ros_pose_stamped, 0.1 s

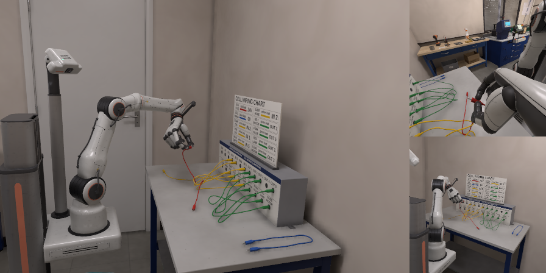R 528 56 217, 38 -50 -78, -80 -60 0, 0, tips 23 54 154, 28 78 156, 9 64 89, -14 62 79, -31 60 72. Base. Camera 66 -1282 573, 37 91 -20, 93 -37 4
pose: {position: {x: 0.5279, y: 0.0558, z: 0.2165}, orientation: {x: 0.844, y: -0.420, z: 0.299, w: 0.147}}
gripper: {position: 0.0000}
thumb: {thumb_x: 0.0229, thumb_y: 0.0536, thumb_z: 0.1540}
index: {index_x: 0.0284, index_y: 0.0777, index_z: 0.1561}
middle: {middle_x: 0.0092, middle_y: 0.0643, middle_z: 0.0886}
ring: {ring_x: -0.0143, ring_y: 0.0616, ring_z: 0.0790}
little: {little_x: -0.0312, little_y: 0.0599, little_z: 0.0721}
base: {forward: 0.0000, left: 0.0000, turn_left: 0.000}

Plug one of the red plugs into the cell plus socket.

pose: {position: {x: 0.5488, y: 0.1045, z: 0.2131}, orientation: {x: 0.867, y: -0.358, z: 0.320, w: 0.131}}
thumb: {thumb_x: 0.0271, thumb_y: 0.0731, thumb_z: 0.1432}
index: {index_x: 0.0297, index_y: 0.0593, index_z: 0.1444}
middle: {middle_x: 0.0092, middle_y: 0.0646, middle_z: 0.0888}
ring: {ring_x: -0.0150, ring_y: 0.0616, ring_z: 0.0782}
little: {little_x: -0.0305, little_y: 0.0591, little_z: 0.0718}
base: {forward: 0.0002, left: 0.0000, turn_left: 0.000}
